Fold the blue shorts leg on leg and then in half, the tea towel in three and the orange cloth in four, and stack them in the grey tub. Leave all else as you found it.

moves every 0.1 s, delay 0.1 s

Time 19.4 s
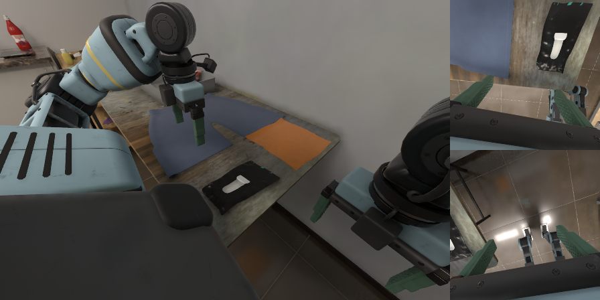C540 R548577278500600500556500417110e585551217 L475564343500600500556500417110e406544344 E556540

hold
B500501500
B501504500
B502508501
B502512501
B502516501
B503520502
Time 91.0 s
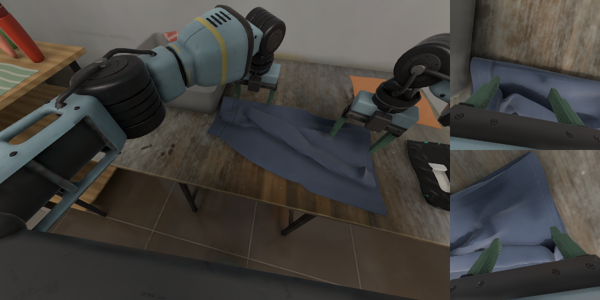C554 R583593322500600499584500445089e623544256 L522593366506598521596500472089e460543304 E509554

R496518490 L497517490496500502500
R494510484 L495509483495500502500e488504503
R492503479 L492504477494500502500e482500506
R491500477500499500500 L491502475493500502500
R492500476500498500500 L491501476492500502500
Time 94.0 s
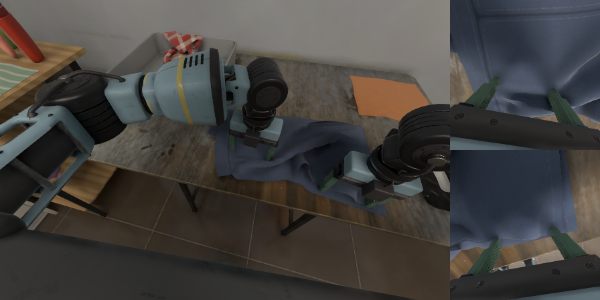C554 R570602287500600500592500462089e632547242 L516602318500600501594500465089e439551308 E509554

R496497488499499500500 L497496480
R497493488498499500500 L495493482
R498488490497500501500 L494488485
R501484492497500502500 L495484488
R503481494497500501500 L496481491
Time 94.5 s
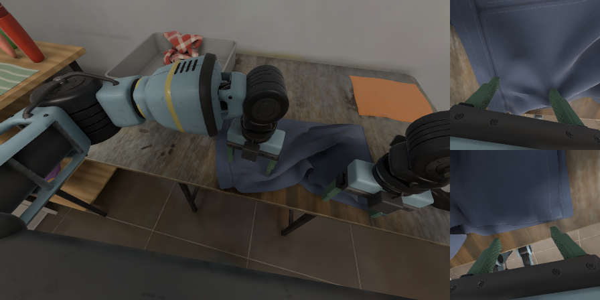C554 R568599281500600498593500463089e633546240 L514599308500600500593500464089e437551308 E509554

R504480496 L496480493
R505480497499500500500 L494480496500499500500
R505481497 L492481497
R505481497 L491481499500498500500e493485501
R505482498 L491482500500497501500e492480501
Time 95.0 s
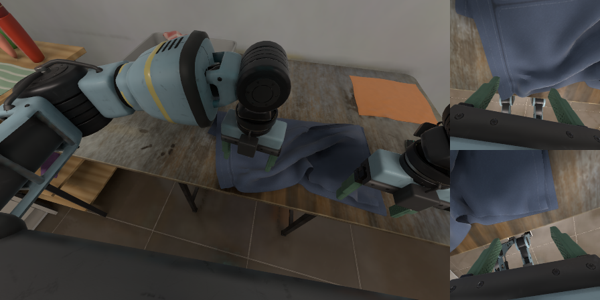C554 R570589279498600495593500463089e634542237 L511589304500600500594500465089e435547309 E509554

R505486499 L492486502e492481501
R503490499 L494490502500499500500e493486500
L497495501e496493500
Le499497500
hold
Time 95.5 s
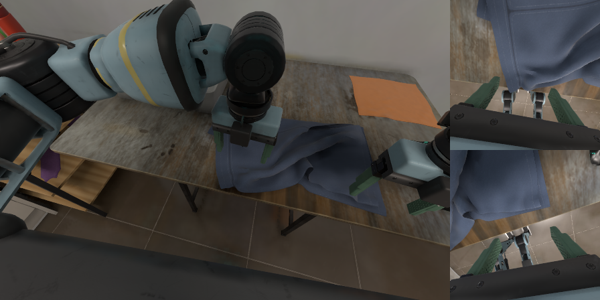C554 R572582278498600495593500463089e635539236 L507582305500600500595500468089e431539309 E509554

hold
R501501503503500499496 L499501499502497500496
R502503506505500498488 L498503498505495499488
R503505508508500497500 L498505497507493499500
R503507510510500496493 L497507497509491498493
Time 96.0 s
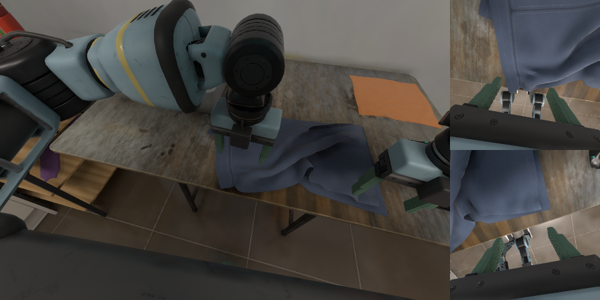C554 R572582279500600499593500463077e635539236 L507582304500600504596501471077e430538309 E509554

R504508511511500496500e501499496 L497508497510490498500
R504508512511500496492 L497509496510490498492
R504509512511500496500 L497509496510490499500
R504511511510500496495 L496511497509490499495
R504512510510500497500 L497512498509491499500
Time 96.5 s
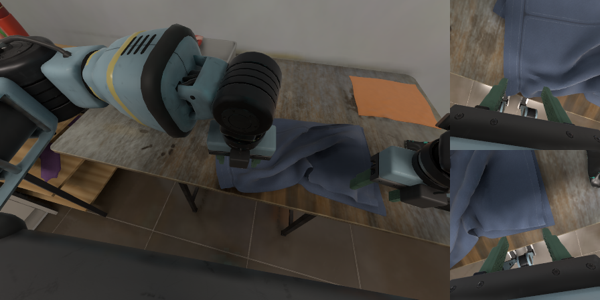C554 R574587285508598518593500463062e635541234 L505587303501598522599501489062e430539309 E509554

R504513509509500497500 L497514497508491499500
R503514508507500497500 L498514498506492499500
R502515506505500498500 L498515500505493500500
R501514505504500499500 L499516501504495500500
R501514504503500499503 L500516500502496500503
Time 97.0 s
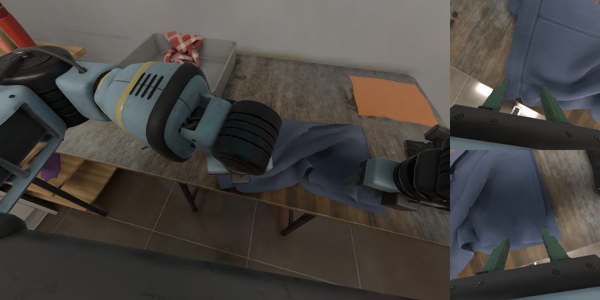C554 R576594289513594531593500463057e636545233 L504594302499594534600500504057e432542309 E509554

R501514502 L499515500501496500500
R501514501501500499496 L499515502501497500495
R501511501 L500512502e501502500
R500508501 L500509501501499500500e502501500
hold
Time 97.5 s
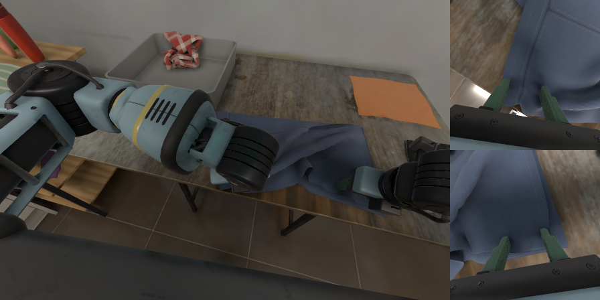C554 R577602291514593535593500463056e636548233 L503603302496593537599500511056e433546309 E509554

hold
hold
hold
hold
R500500500500500500493 L500501500499500500494
hold
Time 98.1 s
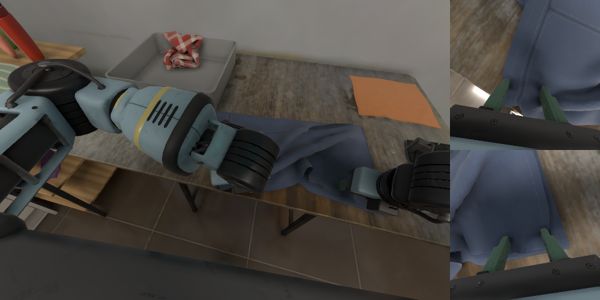C554 R577602291514593535593500463056e635548233 L503603303496593538599500512054e434546309 E509554

L500501500500500500500
hold
R500501500500500500494 L500501500500500500493
hold
R500501500500500501497
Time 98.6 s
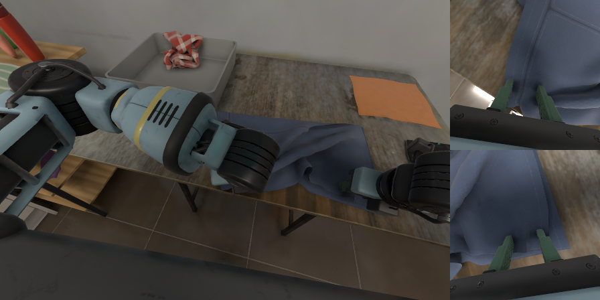C554 R577602291514593535593499463043e635548233 L503603302495593537599500512043e434546309 E509554

hold
R500500500500500500500
hold
R500501500500500500496 L500502500500500500494
R500501500
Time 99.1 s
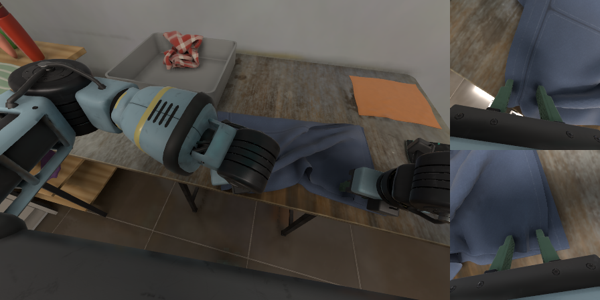C554 R577602291514593535593500463037e636548233 L503603302495593537599500512042e434546309 E509554

hold
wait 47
R500500501500500500493 L500502500500500500493
hold
hold
R500501500
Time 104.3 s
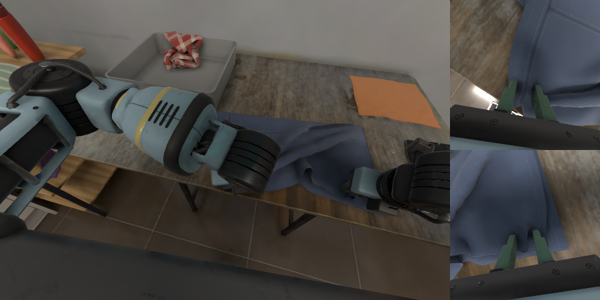C554 R577602291514593535593500463030e636548233 L503603303495592538599500512030e434546309 E509554

R500501500500500500494 L500502500499501500493
hold
hold
hold
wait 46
R500501500500500500493 L500502501500500500494
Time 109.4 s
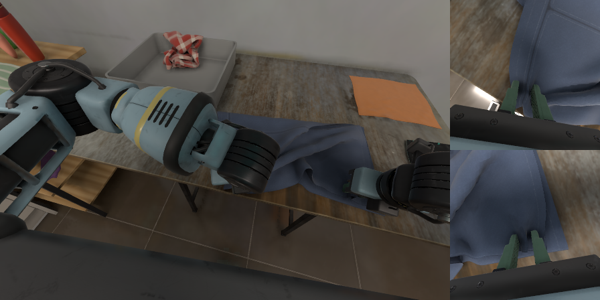C554 R577603291514593535593500463024e636548233 L503603303495593537599501511024e434546309 E509554

hold
L500502500500500500497
hold
R500501500500500500493 L500502500500500500495
hold
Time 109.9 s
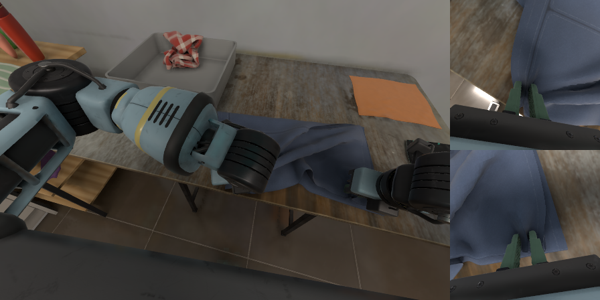C554 R577603291514593535593500463011e636548233 L503603303495593538599500512011e434546309 E509554

hold
hold
R500501500499500500497 L500503500499500500497
L500503500499500500497
R500501500500500500497 L500503500500500500497
hold
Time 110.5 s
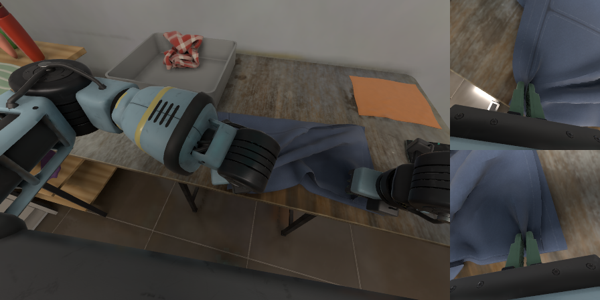C554 R577603291514593535593500463005e636548233 L503603303495593537599500512004e434546309 E509554

hold
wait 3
R500496501 L500498503499501500500
R500490502 L500493506
R501484504500499500500 L499487509500502500500
R501480505 L499483510500503500500
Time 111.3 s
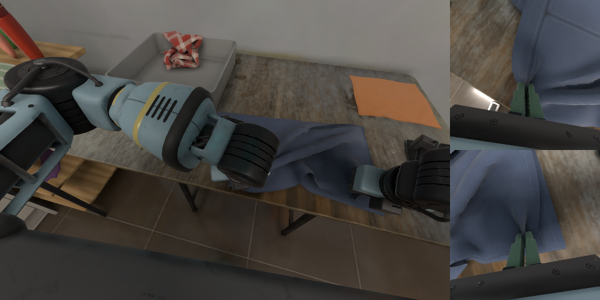C554 R577600291514593535593500463005e635548233 L503601304496593537599500511004e433545309 E509554

R501478505500499500500 L499480511500503500500
R501479505500499500500e500488502 L499480511500503500500
R502484504 L499485509500503500500
R501489503 L500490506
L501495503
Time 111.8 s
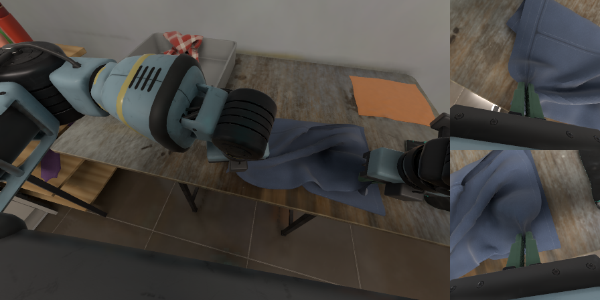C554 R577590294514593535594500465005e636543234 L503592309498593537600500505004e430540309 E509554

R500498500
L500500500
R500500500500499500500
hold
hold
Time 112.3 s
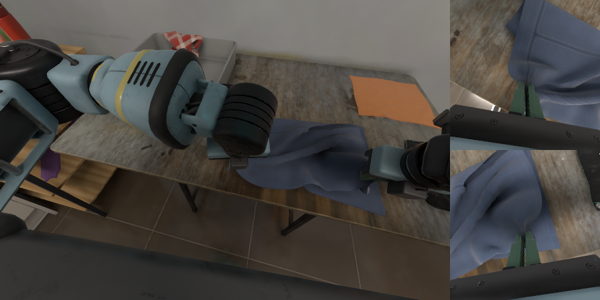C554 R577589294513593535594500465005e636542234 L503591310498593537600500505004e430540309 E509554

R501494503 L499496504500501500500
R502487506 L499492510500502500500
R502480510 L499488516500503500500
R503477513 L499485520500504500500e493488499
R503475515500499500500 L500484521500504500500
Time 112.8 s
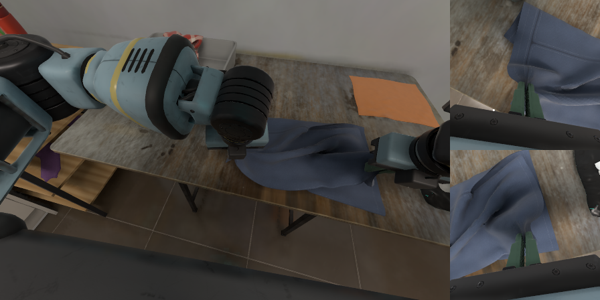C554 R578583297513593535594500465005e635541235 L503588315499593537600500502004e428538309 E509554

R504475516 L501484522500504500500
R504476516 L501485522501504500500
R504477517 L501486523501504500500
R505478517 L502487523500504500500
R505477518 L503487524500504500500
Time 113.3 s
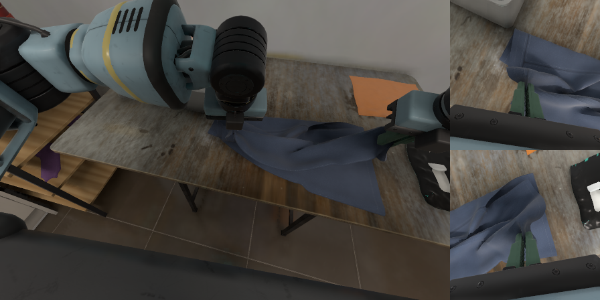C554 R580570306513593535594500466005e633536240 L503580327502593537600500494004e425533308 E509554

R505478519501499500500 L504488524501504500500
R505479520 L504489524501504500500
R505479520e493489509 L503489524500504500500e504494500
R505480520 L503489525501504500500e502491499
R506481521501499499500 L504489525501504500500e506495500
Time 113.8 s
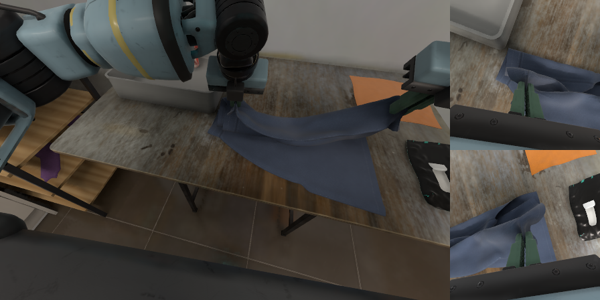C554 R583559315512593536594500467005e630532245 L505574339504593537599500488004e427531308 E509554

R506481521 L504490524501504500500e506498500
R506482522 L505492524501505500500e508496500
R506482523502500500500 L505490525502504499500
R507486524502499499500 L505493525502504499500
R508485525502499499500 L505493527502504500500
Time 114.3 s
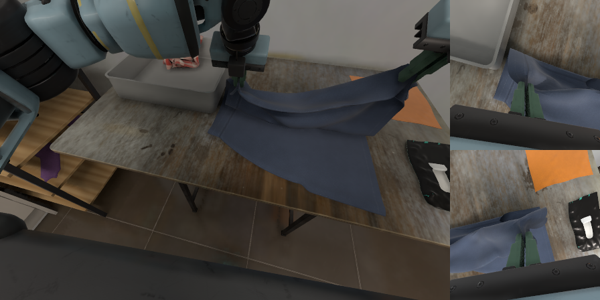C554 R587548328513592537595500468005e625527252 L508568354508592538598500480004e431528308 E509554

R507486526 L506495528501504500500
R508488526502500500500 L507496528502504499500
R508490526 L507497528502504499500
R508491527502499499500 L507498529502503500500
R508493527502499499500 L508499528502503500500
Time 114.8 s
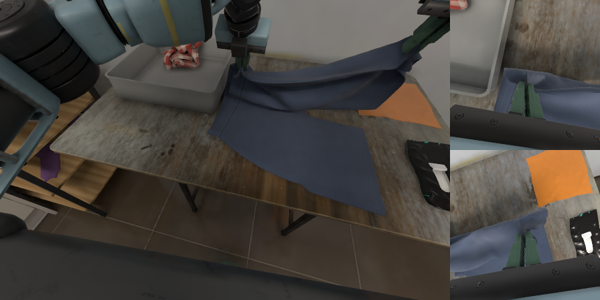C554 R590542341513591539595500469005e619524259 L511566367511591540596500473004e439528308 E509554

R508493527502499499500 L508499528503503499500
R508493527502499499500 L507498527503503499500
R507494525 L507498525503503499500
R505503514 L504501514502503500500
R501512500 L500505500502502500500
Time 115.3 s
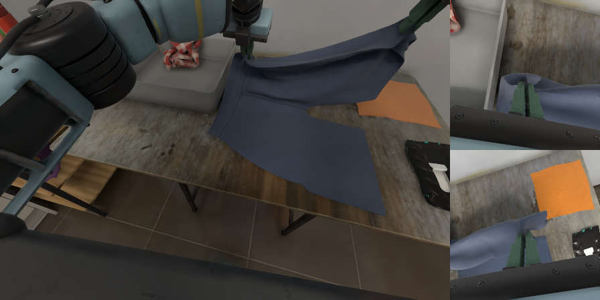C554 R595539355513590541596500470005e611521266 L515565382515590542595500468004e453529306 E509554

R498518489501500500500 L497506489501502500500e479501505
R496519482 L495507483
R495519478 L494507482499501500500
R494516477499500501500 L495507483498501501500
R493514475497500501500 L495507484497501501500
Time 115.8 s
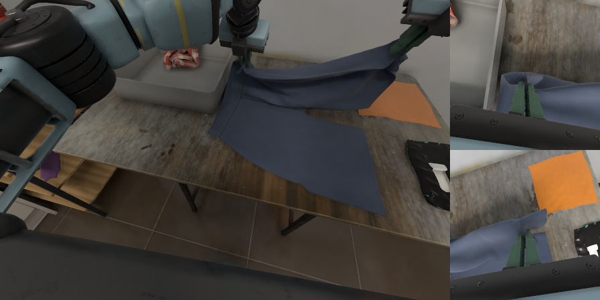C554 R593548348513590542595500470005e617526262 L513569376515589542594500465004e444530308 E509554

R492513474497501501500 L496507485497501501500
R491511473497501501500 L496506487496501501500
R492509474497501501500 L497505488496501502500
R494506479497501501500 L498504490497501502500
R495503485 L498502493497500501500
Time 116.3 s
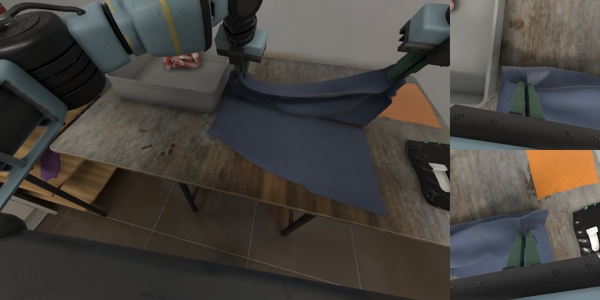C554 R589554335512592538595500469005e624530255 L511572369514592537593501464004e439532308 E509554

R498501492498500500500
hold
L500500500
hold
hold
R498502496 L499502497
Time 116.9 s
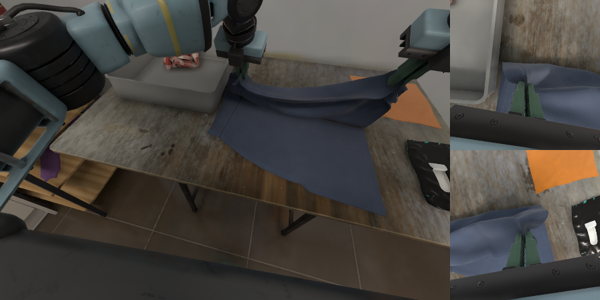C554 R588555332512593535595500469005e624530254 L511572367513593535593500464004e438532308 E509554

R497505491e505499493 L498504494
R496509485 L496505491
R496511482 L496506489
R495512481 L496508489
R495512482500501501500 L496508490
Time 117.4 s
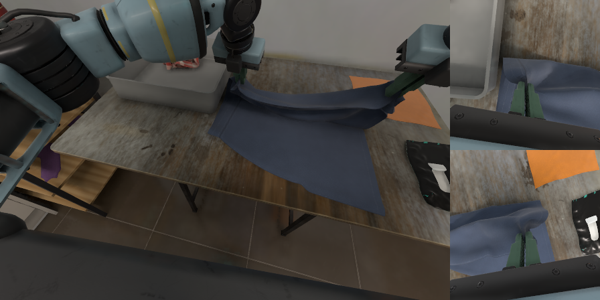C554 R586559326512593536595499469005e627531250 L510575364513593535593500464004e435534309 E509554

R495513482 L496508490
R495514482 L496507490
R495514482 L496507490e491500500
R496514482 L496508490
R496515482500501500500 L497508490
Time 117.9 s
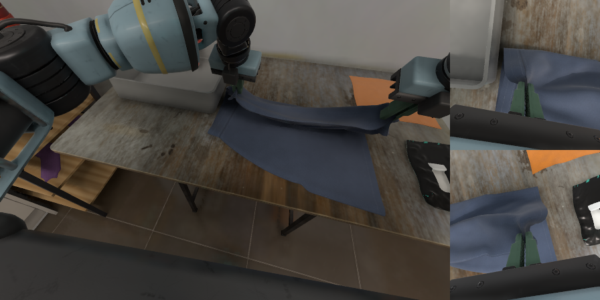C554 R584566317512593536595500468005e631535245 L508579359513593535593500464004e430535309 E509554

R496516483 L497509490
R495516484 L497509491500501500500
R495516484 L497509491
R495517484499501500500 L497509491
R496518485e503502493 L497509492
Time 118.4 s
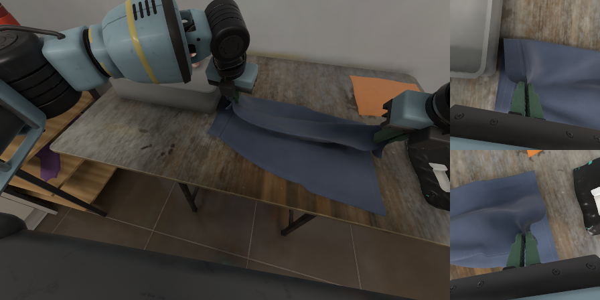C554 R581573308512592536594500467005e633538240 L506583354514593535593500463004e426537309 E509554

R496518485 L497509493500501500500
R497517486 L497510493
R497518486 L497510492
R497518487500501500500 L497509493500501500500
R497515490 L497508495
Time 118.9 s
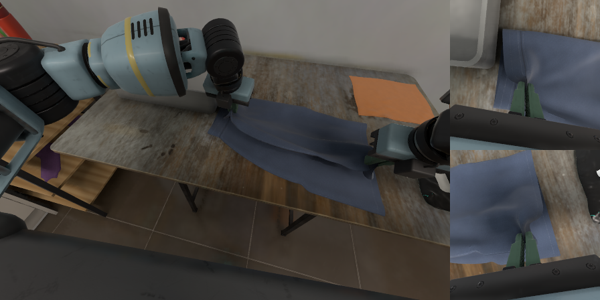C554 R579584300513593535594500466005e635541236 L504589349514593535593500463004e423540308 E509554

R497510493 L498506497
hold
R500501499 L500500499
hold
hold
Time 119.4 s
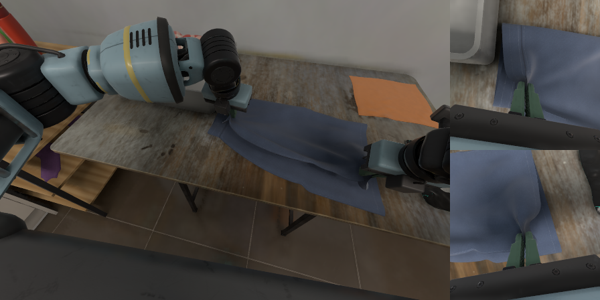C554 R578589296513593535594500465005e635543235 L504592348514593535593500462004e421542308 E509554

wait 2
R502502498 L498501500
R503505496 L496503499
R505508494 L495505497
R505510492 L494507496
R505512492 L495509495
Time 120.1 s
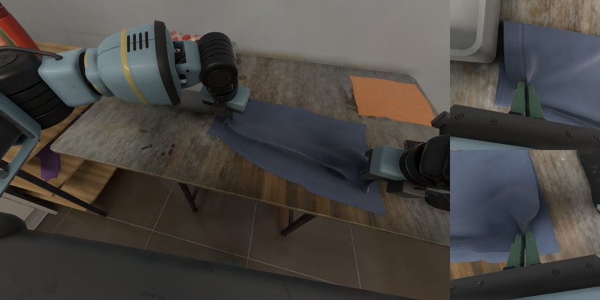C554 R579591295513593535594500465005e636543232 L502593347514593535592500462004e420542308 E509554

R503513493 L496509495
R501513494 L496510496
R499512495 L497511497
R497513496 L499511497e500502500
R496513497 L501511496
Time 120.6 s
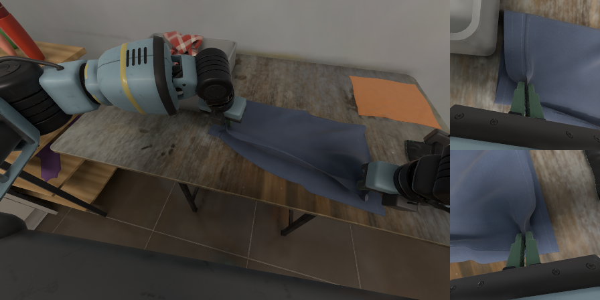C554 R580598292513593535594500465005e637546229 L501599344515593535592500462004e417545307 E509554

R496510498 L502509497
R496506499 L502507498
R497503500
hold
hold
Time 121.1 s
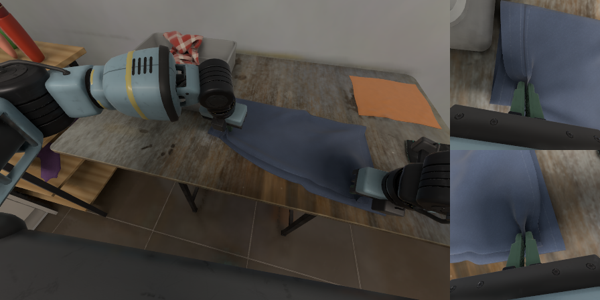C554 R578602291513593535594500465005e636548231 L501602343514593535593500462004e418546307 E509554

hold
R502501500500500500515 L499500501500500500515
R504501499500500500513 L497501501500500500513
R505500498 L496501502
R504500498500500500508 L495501502500501500508
R504500499 L495500502
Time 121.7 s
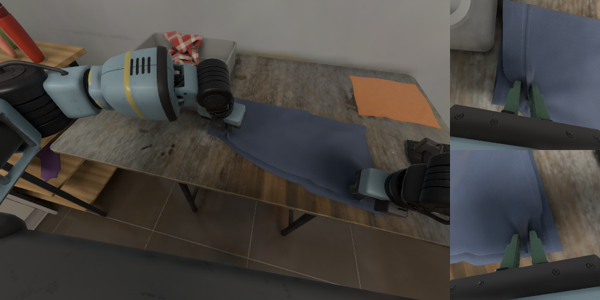C554 R579602290513593535594500465018e637548229 L500602344514593535592500462017e417547307 E509554

R504501499500500500513 L496500501500500500515
R504501499 L497500501
R504500498500500500509 L496501502500500500509
R504500498 L496501502
R504500498500500500508 L496501501500500500508
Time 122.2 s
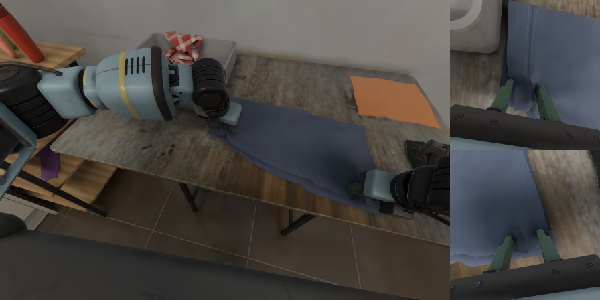C554 R582602290513593535594500465044e638547226 L498602345514593535592500461042e415547307 E509554

R505501498 L496500501
R504501499 L497500501
R502500499 L498500501
R501500500
hold
